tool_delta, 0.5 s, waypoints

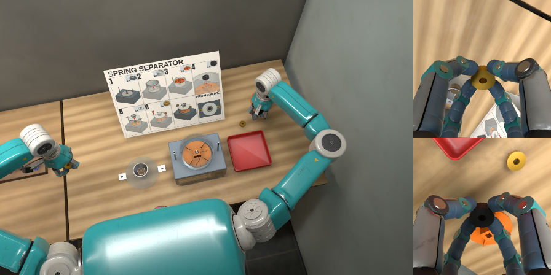R 200 1157 621, 0 100 0, -35 0 94, 21, tips 0 -18 122, 17 0 122, 0 17 122, -17 0 123. L -471 1046 359, 0 100 0, -99 0 17, 20, tips 0 17 122, 15 0 122, 0 -17 122, -19 0 122. Base. Camera 1246, -1 92 40, 100 1 0

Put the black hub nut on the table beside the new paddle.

R498500545500500501485t500512495i485505493m501482491r515505493 L500500500500500500485t501484491i478500487m505523487r519500489 B500500500
